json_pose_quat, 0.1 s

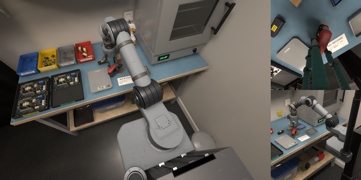R 671 100 81, 0 0 -100, 4 -100 0, 50. Camera 4 147 799, 48 -16 -86, -32 -95 0
{"arm": {"position": [0.671, 0.100, 0.081], "rotation": [0.000, 1.000, 0.021, 0.002], "gripper": 0.050}}

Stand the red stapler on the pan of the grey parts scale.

{"arm": {"position": [0.667, 0.129, 0.081], "rotation": [0.000, 1.000, 0.028, 0.002], "gripper": 0.039}}
